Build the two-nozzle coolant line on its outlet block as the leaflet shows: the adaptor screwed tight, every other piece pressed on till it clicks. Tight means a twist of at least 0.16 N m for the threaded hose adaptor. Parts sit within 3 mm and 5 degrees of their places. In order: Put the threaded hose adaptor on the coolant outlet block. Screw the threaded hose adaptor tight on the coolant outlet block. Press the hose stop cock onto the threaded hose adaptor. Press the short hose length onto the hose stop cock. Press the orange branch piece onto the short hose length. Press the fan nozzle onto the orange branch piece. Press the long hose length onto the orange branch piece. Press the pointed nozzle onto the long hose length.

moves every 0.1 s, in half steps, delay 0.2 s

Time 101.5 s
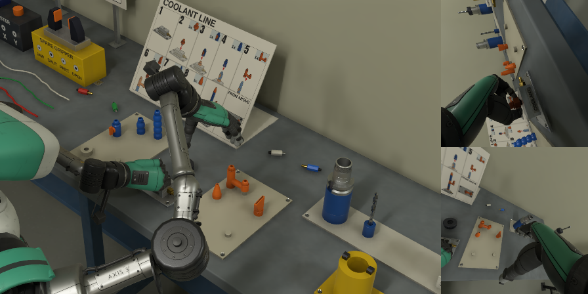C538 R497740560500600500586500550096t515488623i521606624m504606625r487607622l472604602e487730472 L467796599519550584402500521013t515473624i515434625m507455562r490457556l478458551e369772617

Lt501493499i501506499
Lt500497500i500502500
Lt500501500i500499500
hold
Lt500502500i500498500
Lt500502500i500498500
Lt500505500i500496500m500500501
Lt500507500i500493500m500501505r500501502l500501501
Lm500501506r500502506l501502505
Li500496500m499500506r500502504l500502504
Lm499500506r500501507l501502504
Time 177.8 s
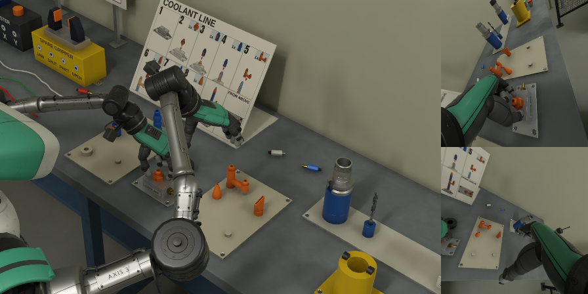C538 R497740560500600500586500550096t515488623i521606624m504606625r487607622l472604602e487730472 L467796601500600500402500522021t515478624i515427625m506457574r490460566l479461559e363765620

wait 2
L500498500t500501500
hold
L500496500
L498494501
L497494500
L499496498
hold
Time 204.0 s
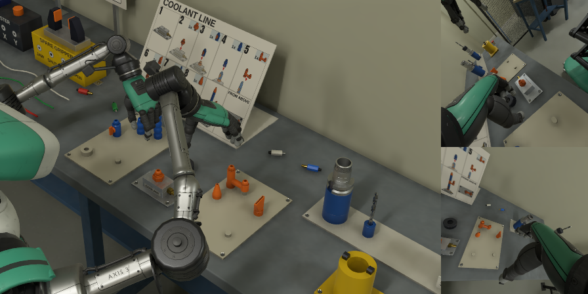C538 R497740560500600500586500550096t515488623i521606624m504606625r487607622l472604602e487730472 L453777625500600500435500576026t515481624i515425625m506457574r490460566l478460559e367761620

L457504570500482500500
L460504567500484500500
L462504563501484502500
L465508558501484502500
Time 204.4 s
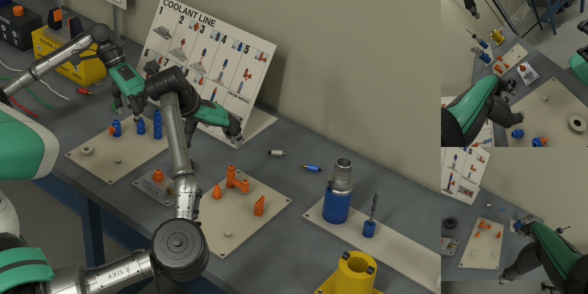C538 R497740560500600500586500550096t515488623i521606624m504606625r487607622l472604602e487730472 L445778638500600500426500567026t515481624i515425625m506457574r490460566l478460559e361760620

L468512553501486502500
L475516542500488500500
L485520528500490500500
L492522515500492500500
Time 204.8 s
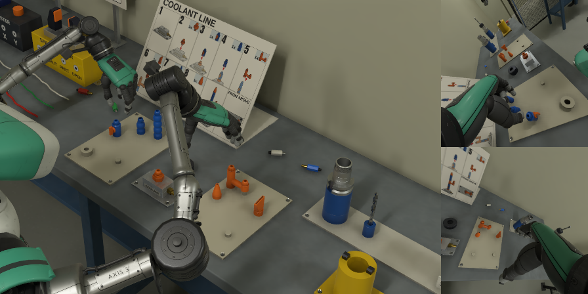C538 R497740560500600500586500550096t515488623i521606624m504606625r487607622l472604602e487730472 L437780651500600500419500558026t515481624i515425625m506457574r490460566l478460559e358759620

L497518505
L500510500501498502500
hold
hold
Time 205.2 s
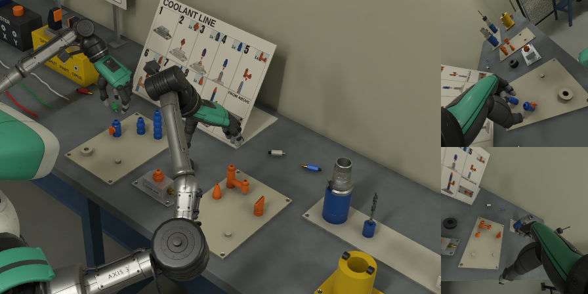C538 R497740560500600500586500550096t515488623i521606624m504606625r487607622l472604602e487730472 L435784655500600500416500554026t515481624i515425625m506457574r490460566l478460559e356760620

hold
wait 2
Lt500504501i501495501m500500504
Lt500513502i501485502m499499520
Lt500523501i505480501m499471544
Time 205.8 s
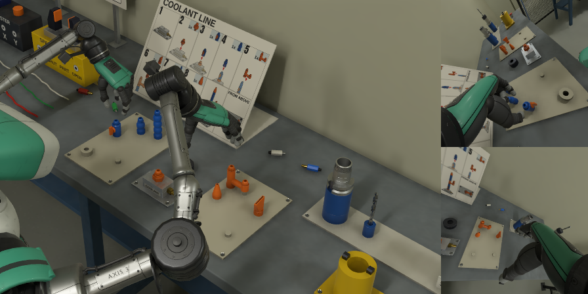C538 R497740560500600500586500550096t515488623i521606624m504606625r487607622l472604602e487730472 L435784655499600500416499553026t515482624i515425625m506457574r490460566l478460559e356760620

Lt500525498i508477498m500445545
Lt500517497i504486498m500447527
Li504491498m501463506
hold
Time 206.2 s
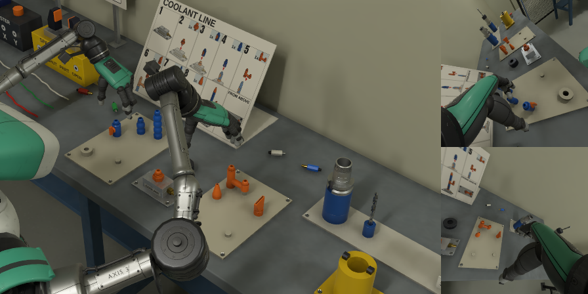C538 R497740560500600500586500550096t515488623i521606624m504606625r487607622l472604602e487730472 L435784655499600500416499553083t515507625i521400626m505418624r490460566l478460559e356760620

hold
L500500500t500498501i500502501m501501500
L499502498t500495502i500503501m500504501
L499504498t500499500i500502500m500503500
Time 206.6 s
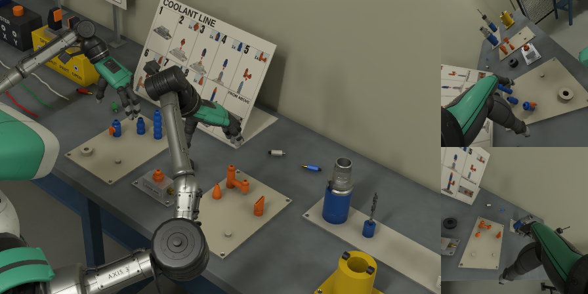C538 R497740560500600500586500550096t515488623i521606624m504606625r487607622l472604602e487730472 L435785655499600500416499553096t515511623i524395625m506395625r490460566l478460559e356760620

L499506498t500495501i500505501m500505500
L500510500t500495500i500505500
L500512500t500494500i500506500m500505500
L500514500t500496500m500505500
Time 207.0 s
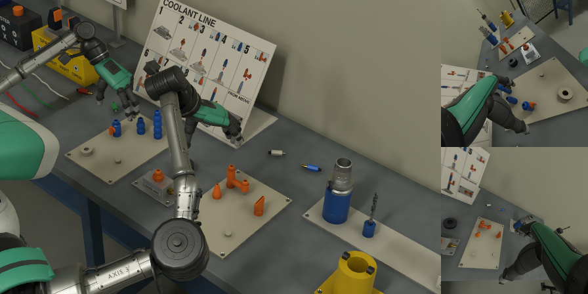C538 R497740560500600500586500550096t515488623i521606624m504606625r487607622l472604602e487730472 L435786655499600500416499553090t515505625i524401626m506401625r490460566l478460559e356760620

L499514498t500495500i500504500m500505500
L499514498500498497500t500495500i500505500m500505500
L497516497t500495500i500503500m500502500
L497518500t500482500i500509500m500509499r500500498l501500498e490496501
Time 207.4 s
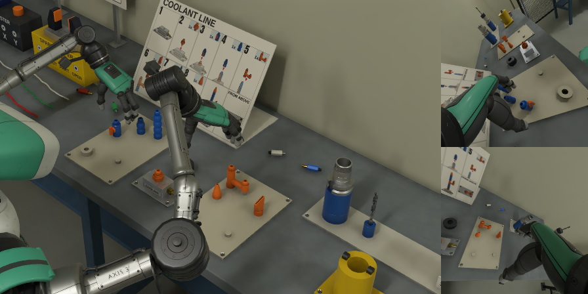C538 R497740560500600500586500550096t515488623i521606624m504606625r487607622l472604602e487730472 L435789655499600500415499553079t515500624i524406625m506406625r490460566l478460559e355761620

L499518498t500496500i500504500m500504500r500500501l500501500
L500516500t500497500i500505500m500505500r500500501
L499518498t500495499i500504500m500504500r500500501l500500501
L499518498t501480498i500510500m500510499r500500497l501499498
